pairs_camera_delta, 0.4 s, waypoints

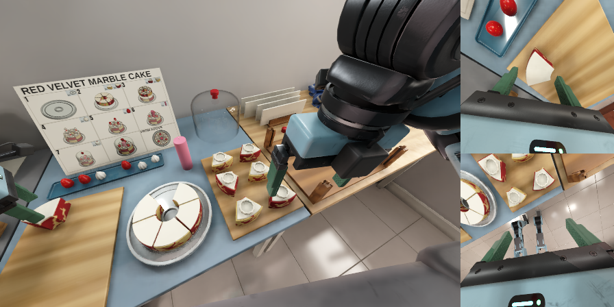R 127 48 252, 0 69 72, 99 -11 10, 110. L -505 136 391, 0 69 72, 77 46 -45, 75. Base. Camera 459, 0 -69 -72

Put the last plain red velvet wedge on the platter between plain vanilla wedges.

R: position x=+0 y=+0 z=+0 | L: position x=+5 y=+31 z=+30 rotation rx=+0.1 ry=-0.9 rz=-1.0 | base forward=+0 left=+0 turn_left=+0.0
